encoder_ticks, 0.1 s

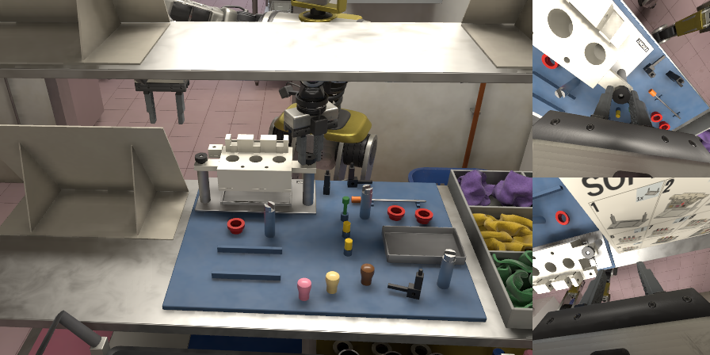R joints 120 37 -109 84 -67 92 24, 491 -201 1111, 0 0 -100, 34 -94 0, 54. L joints 112 35 -106 109 -74 82 -61, 404 115 1031, 0 0 -100, -76 65 0, 29. Torso joints 430. Base. Camera 1380 448 1637, -77 -35 -54, -40 91 -2
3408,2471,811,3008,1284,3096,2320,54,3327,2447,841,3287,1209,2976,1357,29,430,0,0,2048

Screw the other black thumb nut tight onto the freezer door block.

3408,2471,811,3009,1284,3096,2320,54,3299,2453,873,3289,1192,2996,1080,24,430,0,0,2048
